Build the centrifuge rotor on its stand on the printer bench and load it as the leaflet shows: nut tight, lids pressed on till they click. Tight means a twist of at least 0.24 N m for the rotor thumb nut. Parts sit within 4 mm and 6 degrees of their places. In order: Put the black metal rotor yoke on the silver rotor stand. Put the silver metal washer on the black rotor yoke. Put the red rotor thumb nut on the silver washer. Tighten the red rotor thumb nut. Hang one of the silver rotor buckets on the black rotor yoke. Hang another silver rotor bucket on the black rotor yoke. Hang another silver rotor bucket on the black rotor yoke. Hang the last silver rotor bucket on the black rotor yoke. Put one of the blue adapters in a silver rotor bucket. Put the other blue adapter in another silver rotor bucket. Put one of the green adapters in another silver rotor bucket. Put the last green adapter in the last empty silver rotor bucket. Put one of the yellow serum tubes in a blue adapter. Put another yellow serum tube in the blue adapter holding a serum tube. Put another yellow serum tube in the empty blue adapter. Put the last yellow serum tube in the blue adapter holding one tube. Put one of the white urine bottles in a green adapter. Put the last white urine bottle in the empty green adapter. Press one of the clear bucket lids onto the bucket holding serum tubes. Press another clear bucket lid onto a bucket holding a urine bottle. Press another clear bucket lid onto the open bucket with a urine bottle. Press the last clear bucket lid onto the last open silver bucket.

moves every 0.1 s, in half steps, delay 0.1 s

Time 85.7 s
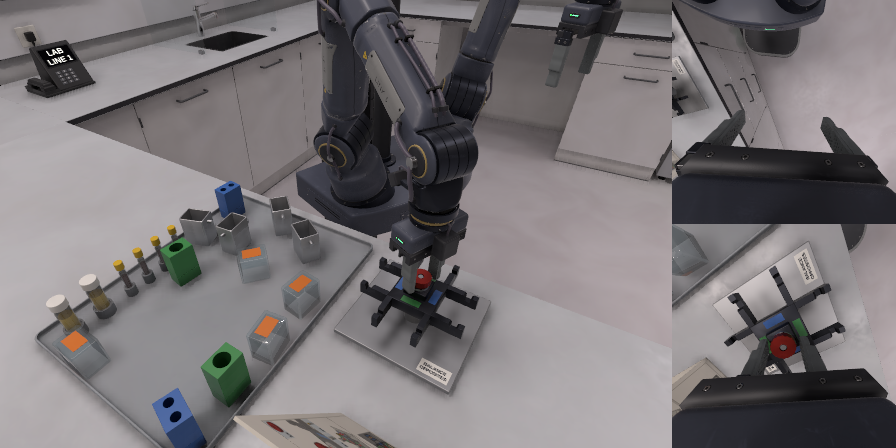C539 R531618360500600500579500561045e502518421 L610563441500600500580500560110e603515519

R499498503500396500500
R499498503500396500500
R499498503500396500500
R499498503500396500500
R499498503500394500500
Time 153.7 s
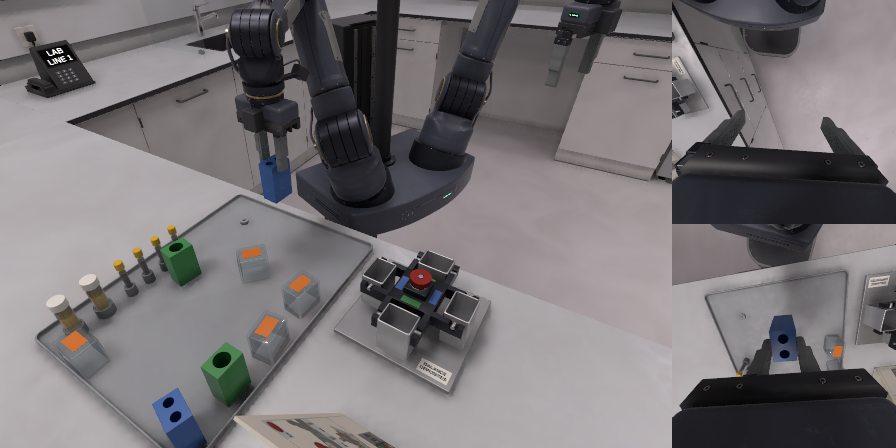C539 R469592411499600500581501441034e478524489 L610563442500600500580500560110e603515519

R584494433
R584494433
R582494434499498498500
R581494437
R583494436
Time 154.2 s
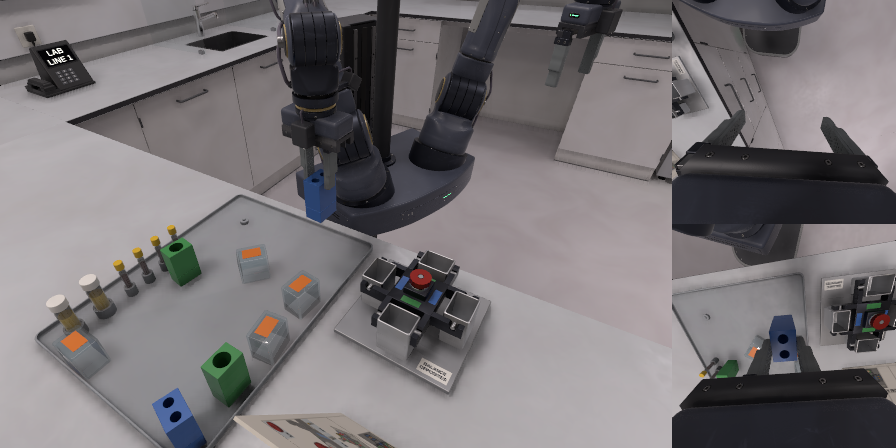C539 R493590391499600501582501442034e475517465 L610563442500600500580500560110e603515519

R585492435
R583492436
R585492435499498498500
R581492437
R582492438
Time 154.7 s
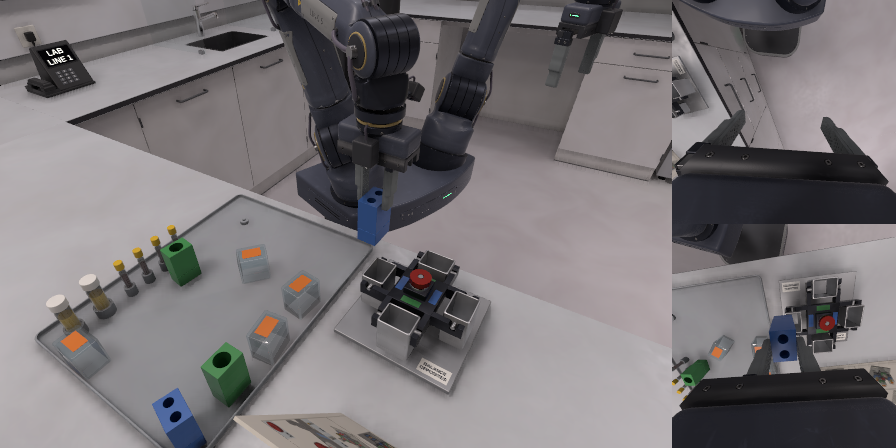C539 R514589375500600501582500443034e476516444 L610563441500600500580500560110e603515519

R582496438497498499500
R583502436
R576518439
R574536443
R559546454
